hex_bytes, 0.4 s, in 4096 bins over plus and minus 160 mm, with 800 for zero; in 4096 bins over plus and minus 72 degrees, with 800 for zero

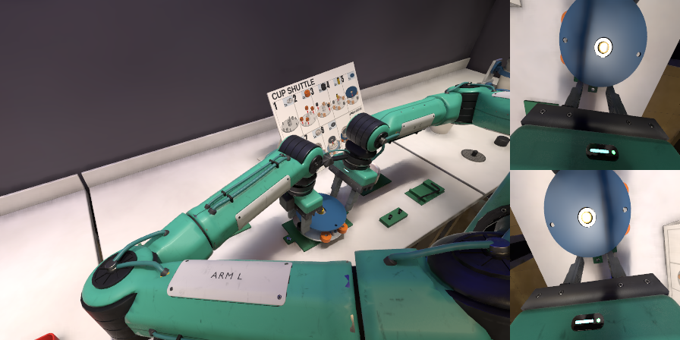R 235 548 533, -11 99 -8, -50 2 86, 45. L 111 547 461, 9 99 3, 51 -2 -86, 44. Base. Camera 1471, 0 64 77, 100 0 0

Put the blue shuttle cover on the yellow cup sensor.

8067FF81B8008008009907F680081E800800800992800800800
